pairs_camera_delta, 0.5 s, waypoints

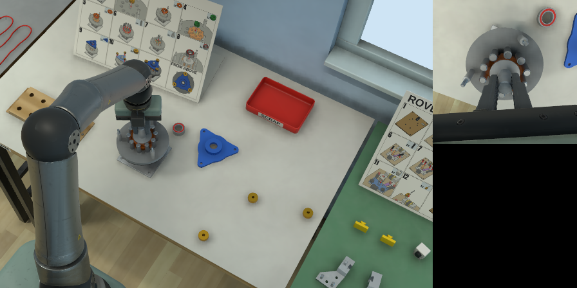R -194 -40 1596, -3 52 86, 100 0 4, 19. Base. Camera 2303, 3 -52 -86

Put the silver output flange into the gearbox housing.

position x=+0 y=+1 z=+1 grip=+31 | base forward=+0 left=+0 turn_left=+0.0
